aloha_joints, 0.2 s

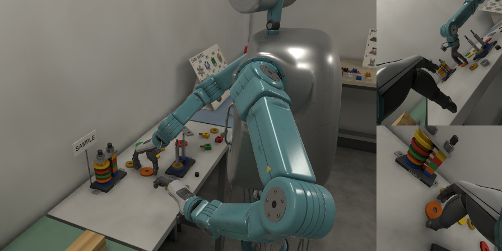R joints 57 4 -91 83 15 -87 98, 459 26 17, 1 -1 -100, 98 -21 2, 65, tips 15 7 125, 21 87 126, 4 87 125. L joints -53 60 -6 125 53 24 -22, 274 250 82, 55 -33 -77, -66 40 -64, 96, tips 15 12 123, 21 -106 124, 4 -106 125. Torso joints 353. Base. Camera -36 970 710, 30 -85 -44, -94 -33 0
[-0.917, 1.049, -0.110, 2.184, 0.919, 0.420, -0.376, 1.00, 0.015, 0.012, 0.123, 0.021, -0.106, 0.124, 0.004, -0.106, 0.125, 0.998, 0.073, -1.591, 1.455, 0.255, -1.514, 1.703, 0.68, 0.015, 0.007, 0.125, 0.021, 0.087, 0.126, 0.004, 0.087, 0.125, 0.353, 0.000, 0.000, 0.000]

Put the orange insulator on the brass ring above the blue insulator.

[-0.917, 1.049, -0.110, 2.184, 0.919, 0.421, -0.376, 1.00, 0.015, 0.012, 0.123, 0.021, -0.106, 0.124, 0.004, -0.106, 0.125, 0.994, 0.074, -1.592, 1.454, 0.251, -1.511, 1.706, 0.69, 0.015, 0.006, 0.125, 0.021, 0.087, 0.126, 0.004, 0.087, 0.125, 0.353, 0.000, 0.000, 0.000]
